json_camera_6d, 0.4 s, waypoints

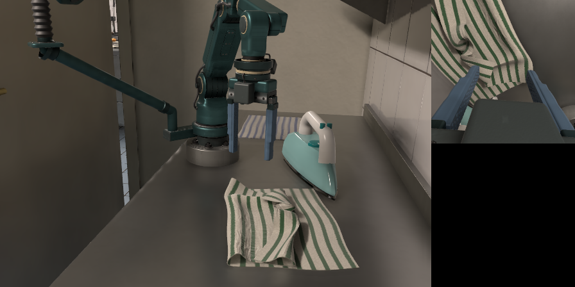R 68 12 760, 0 95 32, -82 -18 54, 67. Camera 379, 0 -95 -31
{"arm": {"position": [0.068, 0.012, 0.760], "rotation": [-0.566, 0.260, -0.782, -0.824, -0.180, 0.537], "gripper": 0.067}}

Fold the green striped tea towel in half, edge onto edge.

{"arm": {"position": [0.054, 0.033, 0.748], "rotation": [-0.812, 0.181, -0.555, -0.584, -0.253, 0.771], "gripper": 0.071}}
